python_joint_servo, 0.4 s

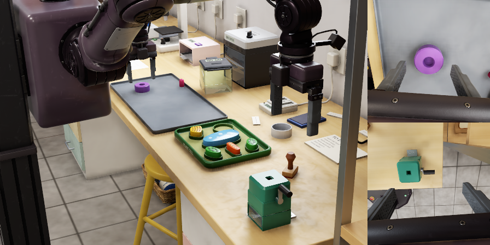R joints 2 126 0 101 -84 36 102, 380 -481 264, 0 0 -100, 0 -100 0, 110. L joints 120 79 -131 89 -78 6 6, 427 502 55, 1 -1 -100, 100 -6 1, 74. Torso joints 649. Base. Camera -243 -1351 713, 37 84 -39, 91 -42 -4
right.servo_j([0.039, 2.201, -0.008, 1.769, -1.465, 0.624, 1.788])
right.gripper.move(0.110)
left.servo_j([2.092, 1.371, -2.289, 1.558, -1.357, 0.111, 0.103])
left.gripper.move(0.074)
torso.move(0.649)
base.move(0.000, 0.000, 0.000)

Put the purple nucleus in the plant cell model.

right.servo_j([0.040, 2.201, -0.008, 1.770, -1.466, 0.624, 1.789])
left.servo_j([2.017, 1.350, -2.304, 1.530, -1.275, 0.109, 0.104])
